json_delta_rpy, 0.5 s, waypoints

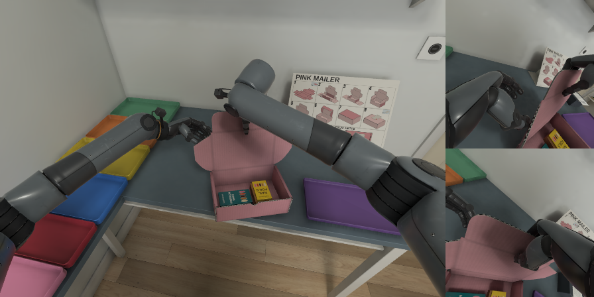R 701 23 997, -9 -1 -100, 100 0 -9, 0, tips 14 36 123, 24 48 123, 6 53 125, -14 58 123. L 682 156 955, -6 -86 -50, -100 2 9, 50, tips 15 -14 124, 27 -80 125, 6 -80 125, -16 -81 121. Base. Head 9 41. Camera 133 13 1403, 74 11 -66, 15 -99 0

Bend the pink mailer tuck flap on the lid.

{"right": {"position": {"x": 0.2, "y": 1.2, "z": -1.0}, "rotation": {"roll": 0.3, "pitch": -0.1, "yaw": -0.8}, "thumb": {"thumb_x": 9.9, "thumb_y": 30.8, "thumb_z": -14.0}, "index": {"index_x": -0.1, "index_y": -5.6, "index_z": -2.7}, "middle": {"middle_x": 0.0, "middle_y": -9.1, "middle_z": -4.4}, "ring": {"ring_x": 1.1, "ring_y": -12.7, "ring_z": -5.2}}, "left": {"position": {"x": 1.6, "y": -30.6, "z": 0.7}, "rotation": {"roll": -0.2, "pitch": 0.0, "yaw": 0.1}, "grip": 0.56, "thumb": {"thumb_x": 4.1, "thumb_y": 3.9, "thumb_z": -0.1}, "index": {"index_x": 0.2, "index_y": 0.1, "index_z": 0.0}, "middle": {"middle_x": 0.0, "middle_y": -0.2, "middle_z": 0.1}, "ring": {"ring_x": -0.3, "ring_y": 0.2, "ring_z": 0.0}}, "head": {"pan": 0.1, "tilt": 0.0}}
